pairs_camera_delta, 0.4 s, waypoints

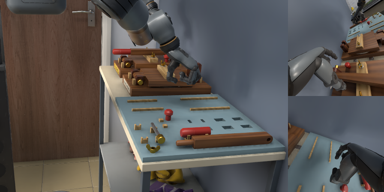R 126 -38 1110, -13 88 46, 98 18 -8, 16, tips 17 23 108, 26 69 109, 6 43 75, -13 40 66. L 83 -288 1581, 9 97 20, -73 -7 68, 56, tips 17 3 124, 28 -95 125, 6 -44 75, -13 -41 66. Base. Camera 1246, 6 -94 -34

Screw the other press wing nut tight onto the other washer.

R: position x=-48 y=+71 z=-135 rotation rx=+12.7 ry=-12.7 rz=-7.9 grip=-1 thumb thumb_x=+0 thumb_y=+0 thumb_z=+0 index index_x=+0 index_y=+0 index_z=+0 middle middle_x=+0 middle_y=+0 middle_z=+0 ring ring_x=+0 ring_y=+0 ring_z=+0 | L: position x=+0 y=+0 z=+0 rotation rx=+0.1 ry=+0.0 rz=+0.0 grip=+1 thumb thumb_x=+1 thumb_y=-1 thumb_z=+0 index index_x=+0 index_y=-1 index_z=+0 middle middle_x=+0 middle_y=+0 middle_z=+0 ring ring_x=+0 ring_y=+0 ring_z=+0 | base forward=+0 left=+0 turn_left=+0.0
